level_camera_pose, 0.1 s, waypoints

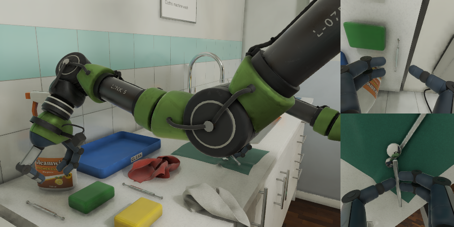R 209 359 856, -4 100 -1, 99 4 14, 4, tips 0 -11 128, 12 10 130, -12 10 130. L -259 280 549, -11 99 8, -51 1 -86, 40, tips 0 29 129, 12 -28 131, -12 -28 131. Base. Camera 381, 0 24 97, 100 -1 0
R552590464496600499599504514004t500500500i500500500m500500500 L435570387489599508449501414040t500500500i500500500m500500500 B500500500

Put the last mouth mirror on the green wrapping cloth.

R555590471496600501600504491000t500503498i500497499m500497499 L435570387488599508450501413040 B500501500
